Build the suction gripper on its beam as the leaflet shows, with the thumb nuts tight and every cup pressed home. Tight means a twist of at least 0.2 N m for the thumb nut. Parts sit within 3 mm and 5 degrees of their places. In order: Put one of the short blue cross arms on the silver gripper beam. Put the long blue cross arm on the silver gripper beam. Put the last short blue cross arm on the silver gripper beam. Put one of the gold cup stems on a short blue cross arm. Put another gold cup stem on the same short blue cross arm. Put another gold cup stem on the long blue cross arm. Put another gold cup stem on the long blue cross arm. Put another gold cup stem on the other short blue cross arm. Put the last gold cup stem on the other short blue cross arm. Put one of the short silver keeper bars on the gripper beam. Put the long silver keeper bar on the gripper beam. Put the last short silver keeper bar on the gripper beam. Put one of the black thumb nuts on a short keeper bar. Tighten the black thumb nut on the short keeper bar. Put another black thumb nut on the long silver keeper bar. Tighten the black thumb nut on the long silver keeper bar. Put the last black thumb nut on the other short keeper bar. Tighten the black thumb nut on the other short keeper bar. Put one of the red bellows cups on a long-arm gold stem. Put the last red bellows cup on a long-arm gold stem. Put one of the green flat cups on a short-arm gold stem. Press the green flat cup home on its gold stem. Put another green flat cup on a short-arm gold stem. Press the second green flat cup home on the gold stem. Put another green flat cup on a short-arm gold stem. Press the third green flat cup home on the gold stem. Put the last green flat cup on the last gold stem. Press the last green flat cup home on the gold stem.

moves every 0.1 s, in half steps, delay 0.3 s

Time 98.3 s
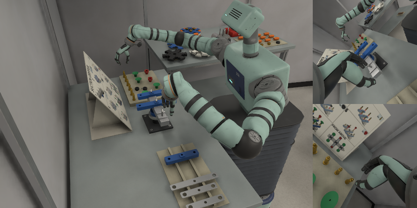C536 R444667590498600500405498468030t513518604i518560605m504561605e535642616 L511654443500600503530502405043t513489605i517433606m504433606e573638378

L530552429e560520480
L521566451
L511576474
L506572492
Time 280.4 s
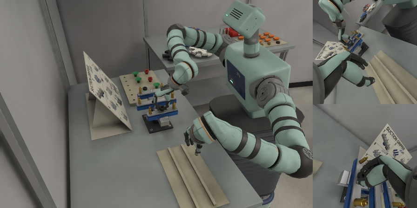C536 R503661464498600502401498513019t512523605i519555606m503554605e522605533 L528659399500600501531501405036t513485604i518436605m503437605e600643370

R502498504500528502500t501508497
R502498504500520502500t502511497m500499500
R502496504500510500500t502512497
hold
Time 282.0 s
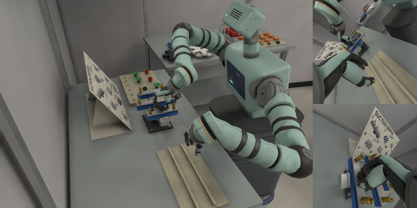C536 R503661464499600502410498543027t512519604i519559606m503559606e529600524 L528659399500600501531501405036t513485604i518436605m503437605e600643370

R504494504
R504494504500498500500
R504494504500488500500
R502496504500474500500
R502498504500458500500
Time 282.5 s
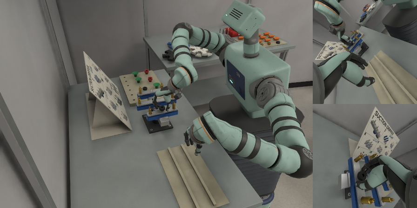C536 R504661464499600502410498543033t512516605i518562606m503562606e529600524 L528659399500600501531501405036t513485604i518436605m503437605e600643370

R502498504500446500500e461534547
R500498504500430500500
R500498502500418500500
R502498502498414498500
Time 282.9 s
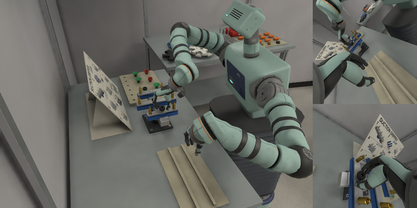C536 R503661464498600502403498525033t512516605i518562606m503562606e526601529 L528659399500600502531501405036t513485604i518436605m503437605e600643370

R502498502498412498500
R500498504500410500500
R502498502500412500500
R502498502498412498500
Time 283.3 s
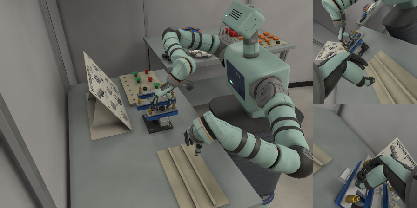C536 R502661464498600501409498459033t512516605i518562606m503562606e514617548 L528658399500600502532501405036t513485604i518436605m503437605e600643370

R502498502498412498500
R502498502500410500500
R502498502500410500500
R500498502500412498500
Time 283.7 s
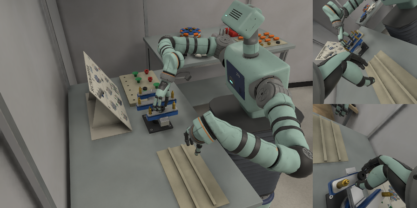C536 R501660463497600500447498415033t512516605i518562606m503562606e512627555 L528658399500600502532501405036t513485604i518436605m503437605e600643370

R502498502500412498500
R502498502500412500500
R502498502500414500500
R502496502500424500500
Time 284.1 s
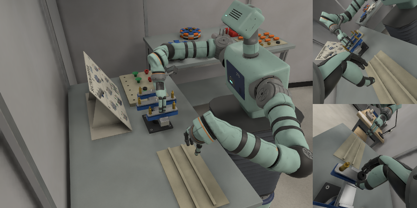C536 R501661461498600498512499401033t512516605i518562606m503562606e512636553 L528659399500600501532501405036t513485604i518436605m503437605e600643370

R504496502500438502500
R504498504500454502500
R502498504500468502500
R502496502500482502500
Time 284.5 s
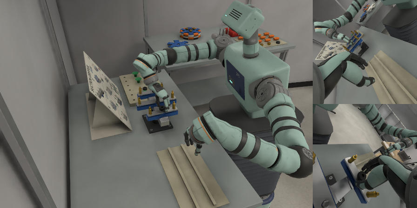C536 R502661459501600497569498428033t512516605i518562606m503562606e514637540 L528659399500600501531501405036t513485604i518436605m503437605e600643370

hold
hold
Rt500504500i500496500m500496500
Rt500507500i500494500m500494500
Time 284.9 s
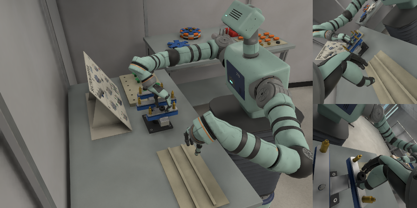C536 R502661459501600497586498449033t512516605i518562606m503562606e516635533 L528659399500600501531501405036t513485604i518436605m503437605e600643370

Ri500494500m500494500
Rt500506500i500493500m500494500
Rt500500499i500493500m500494500
Ri500498499m500494499
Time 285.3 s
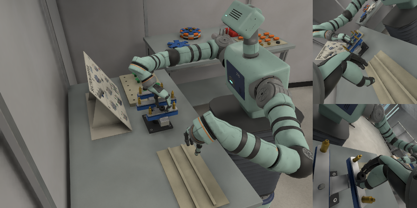C536 R502661459500600497586498449025t513520605i518558606m503558606e516634533 L528659399500600501531501405036t513485604i518436605m503437605e600643370

R502498504t500505499i500496499m500499499
Rt501512498i499494498m500499499
R500496504500502500500t502517496i499490497m500497498
R502496504500510500500t502517495i499489496m500495498
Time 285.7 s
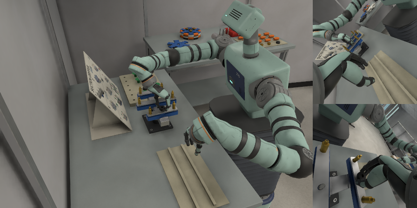C536 R503660459500600497586498449021t512520605i518555606m503553606e516634533 L528659399500600501531501405036t513485604i518436605m503437605e600643370

R502498504500522500500
R502498502500534500500t502516496i500488497
R502496502500544500500t502515496
R502496502500558500500
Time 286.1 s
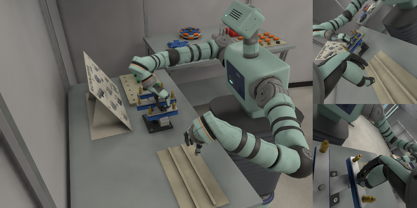C536 R502661459500600498584498446019t512523605i518555606m503554605e516635534 L528659399500600501531501405036t513485604i518436605m503437605e600643370

R502498502498568500500
R502498504498570500500
R500496504498572500500
R500498504498572500500
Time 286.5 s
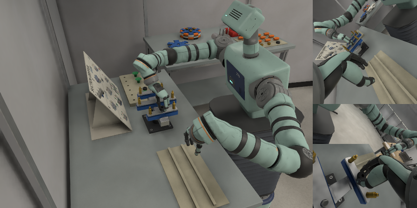C536 R501661459499600498555499417018t512522605i519554606m503553605e513638546 L528659399500600502531501405036t513485604i518436605m503437605e600643370

R502498504500572500500
R502498504500572500500e500472518
R502498504500572500500e502470508
R502496504500572500500
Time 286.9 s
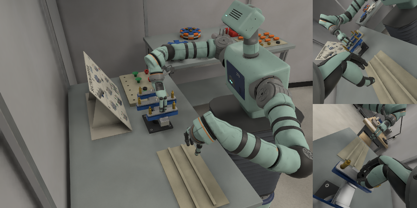C536 R501661461498600498511498401018t512523605i519554606m503554605e512636554 L528659399500600502532502405036t513485604i518436605m503437605e600643370

R502496504500572500500
R502498504500574500500
R502498504500574500500
R502496504500572502500
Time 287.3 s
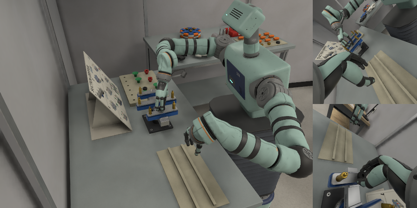C536 R501661462498600499457498410018t512523605i519554606m503554605e512628556 L528659399500600502531501405036t513485604i518436605m503437605e600643370

R504496506502572502500
R504496504502574500500
R502496504502574500500
R502496506502574502500t503514496i498487495m501494498
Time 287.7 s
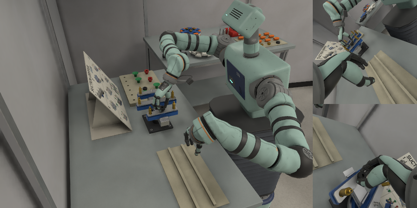C536 R501661463498600499416498446018t512523605i519554606m503554605e514617549 L528659399500600501531501405036t513485604i518436605m503437605e600643370

R504496504502572502500
R504496504502562500500
R502496504502550500500
R504496504502538500500
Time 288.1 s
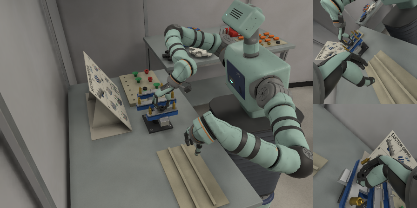C536 R503661464498600501400498505018t513523605i519555606m503554605e523603533 L528659399500600501531501405036t513485604i518436605m503437605e600643370

R504496504500528500500
R504496504500516500500t500514497i498488497m500496499
Rt500515496i498488496
Ri499487496
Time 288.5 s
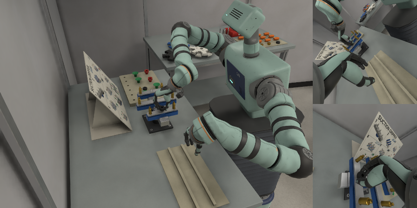C536 R503661464499600502407498537018t514523605i519555606m503553605e528599526 L528659399500600501531501405036t513485604i518436605m503437605e600643370

Ri499487496m501496498
hold
hold
Rt500508498i500493498m500498499
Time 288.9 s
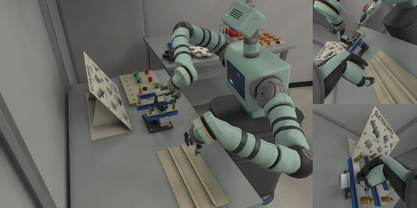C536 R504661464499600502410498544018t514523605i518555606m503553605e530599524 L528659399500600501531501405036t513485604i518436605m503437605e600643370

Rt500501500i501500500m499500500
Rt500499500i500501500m500501500
Rt500498500i499501500m500502500
Rt500498500i499502500m500502500
Rt500497500i500502500m500503500
Rt499494500i500507499m500507500
Rt499496500i500505499
Ri500502500
Rt499499500
Ri500499500
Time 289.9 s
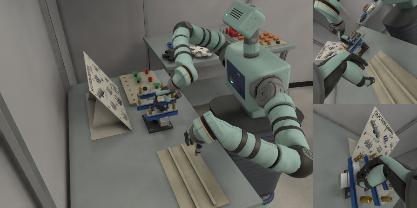C536 R504661464499600502410498544028t514519605i518560606m503558605e530599524 L528659399500600501531501405036t513485604i518436605m503437605e600643370

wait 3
R500498502500492500500
R500498502500480500500
R502498504500466500500e475518529
R502496504500454500500e465528541
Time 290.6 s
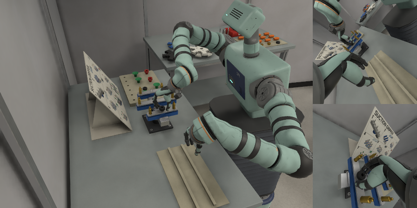C536 R504661464499600502410498544033t513516605i518562606m503562605e530599524 L528659399500600501531501405036t513485604i518436605m503437605e600643370

R502496502500438500500
R502498502498422500500
R502500504498414500500
R502498504500412500500
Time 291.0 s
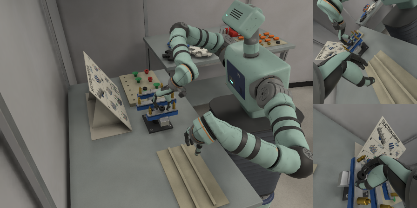C536 R503661464498600503402498520033t513516605i518562606m503562605e525602531 L528659399500600502531501405036t513485604i518436605m503437605e600643370

R502498502500412500500
R500498502498412500500
R502498504500412498500
R502498504500412498500
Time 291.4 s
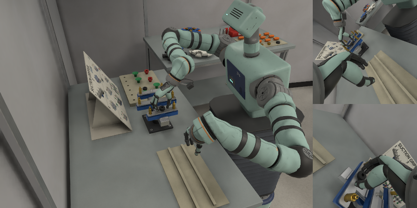C536 R501661464497600501413498451033t513516605i518562606m503562605e514617549 L528659399500600502532501405036t513485604i518436605m503437605e600643370

R500498502498412498500
R500498502498412498500
R502498502500412500500e499548476
R502498502500412500500
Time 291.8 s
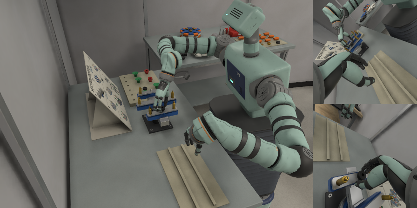C536 R501661462497600499462498407033t513516605i518562606m503562605e512630557 L528658399500600501532501405036t513485604i518436605m503437605e600643370

R502498500500410500500
R502496502500410500500
R502496502500418500500
R502498502500432500500
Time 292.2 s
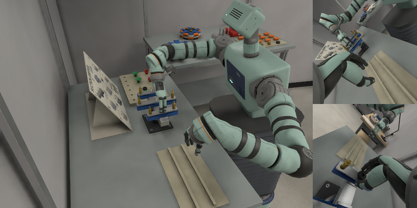C536 R501661461499600498529498404033t513516605i518562606m503562605e512638549 L528659399500600501531501405036t513485604i518436605m503437605e600643370

R502498502500446502500
R502496502500460502500
R504496504502476502500
R504496504502490502500
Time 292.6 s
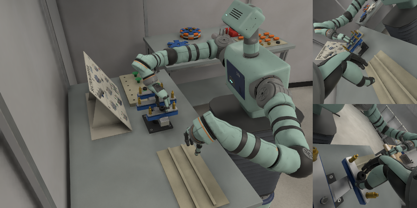C536 R502661459501600497573497432033t513516605i518562606m503562605e515636539 L528659399500600501531501405036t513485604i518436605m503437605e600643370

hold
hold
Rt499505500i500496500m500497500
Rt499507500i500494500m500495500
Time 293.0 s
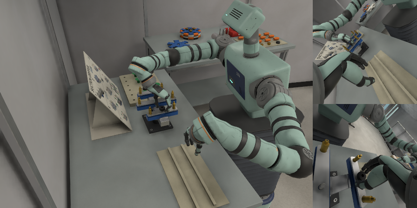C536 R502661459501600498586498449033t513516605i518562606m503562605e517634533 L528659399500600501531501405036t513485604i518436605m503437605e600643370

Ri500494500m500495500
Rt500506500i500494500m500495500
Rt500501500i500494500m500495500
Rt500501499i500499499m500495500
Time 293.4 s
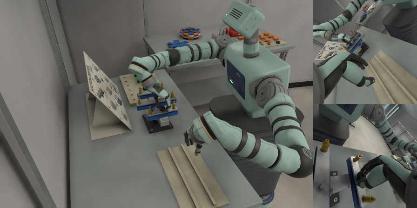C536 R502661459501600498586498448025t512521605i518558606m503559605e517634533 L528659399500600501531501405036t513485604i518436605m503437605e600643370

Rm500494500
Rt501508498i499494498m500499499
Rt501513497i499490498m500499498
R502498504500510500500t501514497m501498498
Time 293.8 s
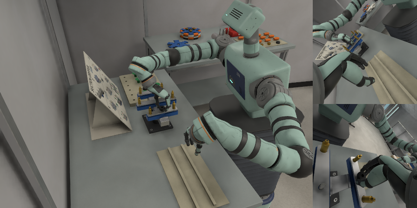C536 R502661459500600498586498448021t512521605i518556605m503554606e517634533 L528659399500600501531501405036t513485604i518436605m503437605e600643370

R502496504500522500500
R502496502498534500500
R502498502498546500500i499490498m500496499
R502498504500558500500t503513497
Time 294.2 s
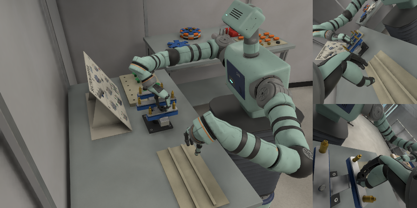C536 R502661459500600498583498444019t512523605i518555606m503554605e516634534 L528659399500600501531501405036t513485604i518436605m503437605e600643370

R502498504500566500500
R502498502498572500500t503514496i500489496
R502498502498572500500t504516496i500488496m500495498
R502498504498572500500t504517495
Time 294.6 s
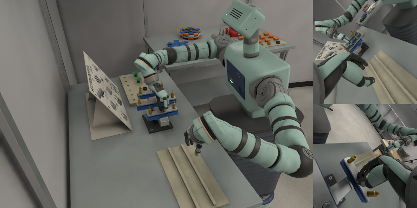C536 R501661460499600498556499417019t511523605i518555606m503555605e513637543 L528659399500600502531501405036t513485604i518436605m503437605e600643370

R502498504500572500500
R502498504500572500500
R502496504498572500500
R502496504498572500500
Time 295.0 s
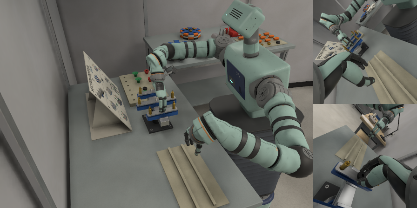C536 R501661461498600498497498400018t512523605i519554606m503554605e512634555 L528659399500600502531501405036t513485604i518436605m503437605e600643370

R502496504500574500500
R502496504500574500500
R504496504500572500500
R504496504502572500500
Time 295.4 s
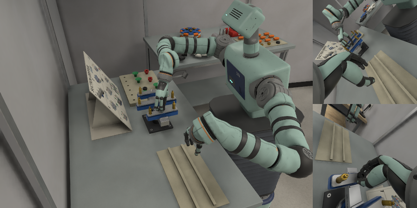C536 R501661462497600499445498417018t512524605i519555606m503554605e512624556 L528659399500600501531501405036t513485604i518436605m503437605e600643370

R502496502502574500500
R502496502502574502500
R502496504502572502500
R502496504500572500500
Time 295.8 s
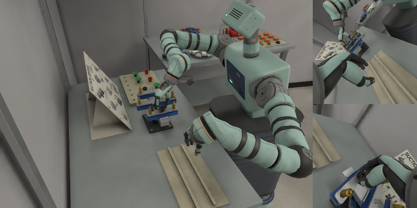C536 R501661464498600500409498458018t513524605i519555606m503554605e516612546 L528659399500600501531501405036t513485604i518436605m503437605e600643370

R502496502500572500500
R502496504502564502500
R502496504502552502500
R502496502500538500500
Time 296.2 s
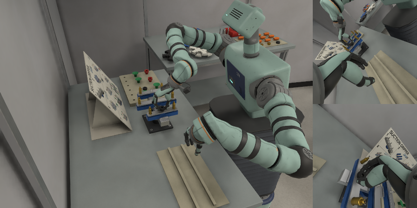C536 R503661464499600501400499505018t513524605i519555606m503554605e522604537 L528659399500600501531501405036t513485604i518436605m503437605e600643370

R502496504500526500500
R502496504500514500500
hold
hold
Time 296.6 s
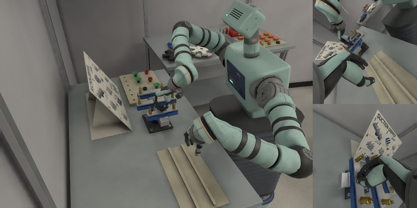C536 R504661464499600502409498542018t514524605i519555606m503554605e530598525 L528659399500600501531501405036t513485604i518436605m503437605e600643370

Rt501511497i498490497m500497499
Rt500504499i499497499m500499499
Rt500499500i500501500m500501500
Rt500499500i501501500m500501500
Rt500498500i500502500m500502500
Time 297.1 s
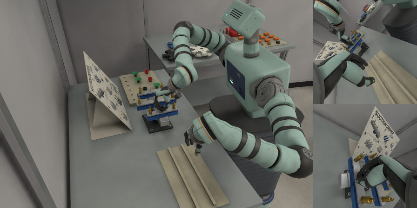C536 R504661464499600502410498544018t514524605i519555606m503554605e530598524 L528659399500600501531501405036t513485604i518436605m503437605e600643370

Rt500498500i500502500m500503500
Rt500495500i500506500m500506500
Rt500495500i499505499
Ri499503499
hold
Rt499499500
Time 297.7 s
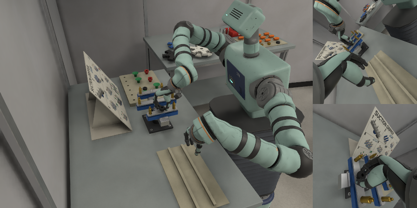C536 R504661464499600502410498543026t513520605i519560606m503558605e530598524 L528659399500600501531501405036t513485604i518436605m503437605e600643370

Rm501501500
R502498504500498500500
R502498504500488502500
R502496504500474502500e479516521
R502496504500458500500
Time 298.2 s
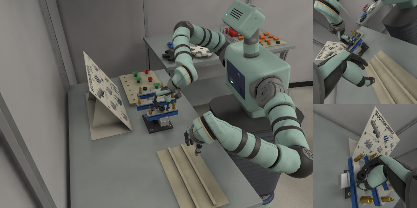C536 R504661464499600502410498543033t513516605i518563605m504562605e530598524 L528659399500600501531501405036t513485604i518436605m503437605e600643370

R500498504500446498500i500499500
R502498502500430500500
R502496502500418500500
R502498502500414500500
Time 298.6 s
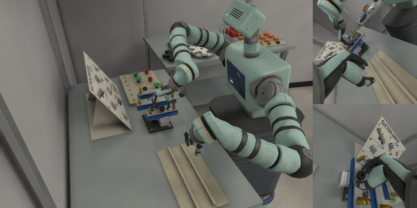C536 R503661464498600502401498514034t513516605i518563605m504562605e524602532 L528659399500600502531501405036t513485604i518436605m503437605e600643370

R502498504498412500500
R502498504498410498500
R502498502500410498500
R500498502500412500500
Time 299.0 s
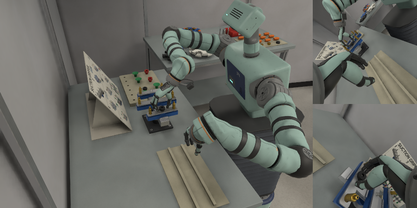C536 R502661464497600501409498459033t513516605i518562605m504562605e517610544 L528659399500600502532501405036t513485604i518436605m503437605e600643370

R500498502498412500500
R502498502498412498500
R502498502500412498500e498556486
R502498502500412500500
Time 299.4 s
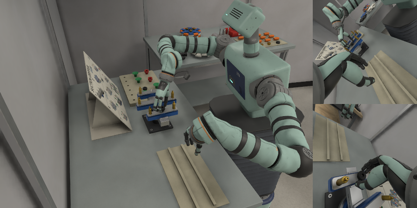C536 R501661462497600500455498411033t513516605i518562605m504562605e512624555 L528659399500600501532501405036t513485604i518436605m503437605e600643370

R500498502500412500500
R502496502500412500500
R502498502500412500500
R502498502500424500500
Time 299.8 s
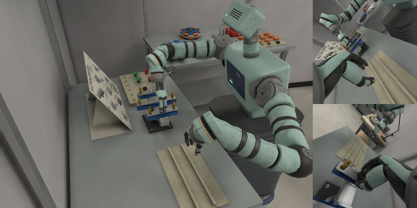C536 R501661461498600498520498402033t513516605i518562605m504562605e512636554 L528659399500600501531501405036t513485604i518436605m503437605e600643370

R504496502500438500500
R504496502500452502500
R502498504502468502500
R502498504502484502500
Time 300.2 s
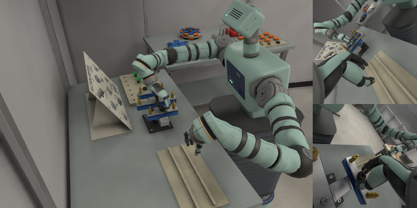C536 R502661459501600497577497436033t513516605i518562605m504562605e515636538 L528659399500600501531501405036t513485604i518436605m503437605e600643370

hold
hold
Rt500504500i500498500m500498500
Rt500506500i500495500m500495500
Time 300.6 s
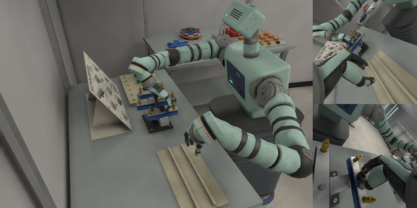C536 R502661459501600497586498448033t513516605i518562605m504562605e516634533 L528659399500600501531501405036t513485604i518436605m503437605e600643370

Rt500506500
Rt500505500i500495500m500495500
Rt500500499i500495500m500495500
Rm500495500
Ri499501500m500495500
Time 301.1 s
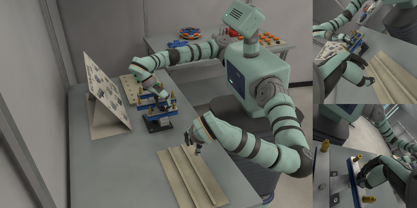C536 R502661459501600498586498448025t513521605i518558605m504558605e516634533 L528659399500600501531501405036t513485604i518436605m503437605e600643370

Rt500505499i499498499m500500499
Rt501510498i499495498m500500499
R502498504500510500500t501512498i500493498m500499499
R502498504500522500500t501510498m500497499
R502496504500534500500
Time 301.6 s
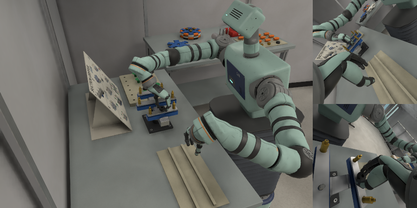C536 R503661459501600498585498448021t512521604i518555605m504554605e516634533 L528659399500600501532501405036t513485604i518436605m503437605e600643370

R502496504500544500500
R502498504498558500500
R502496504498568500500t503511497i499492498
R502496504498572500500t503512497m500496498
